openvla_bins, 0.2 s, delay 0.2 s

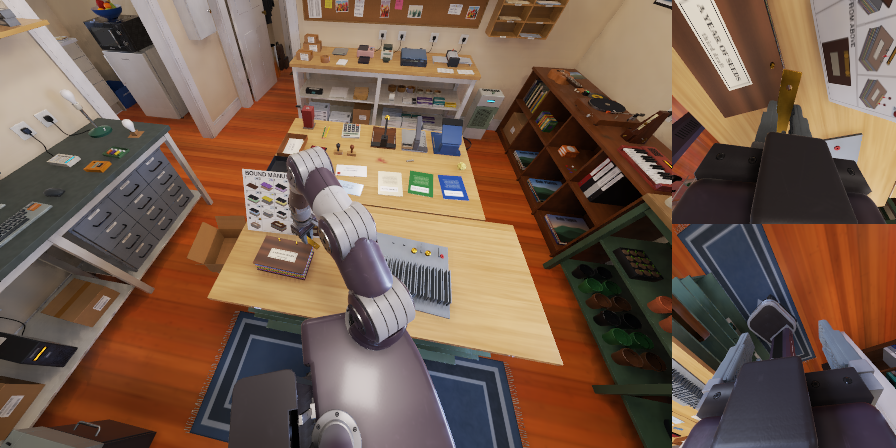R 382 713 237, 1 60 80, -41 73 -54, 94. L -121 59 936, 1 59 81, 64 -63 45, 21. Base. Head 80 53. Camera 921, 0 -60 -80

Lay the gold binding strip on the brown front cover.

128 128 128 128 128 128 255 103 137 128 128 120 117 1 128 128 128 128 128
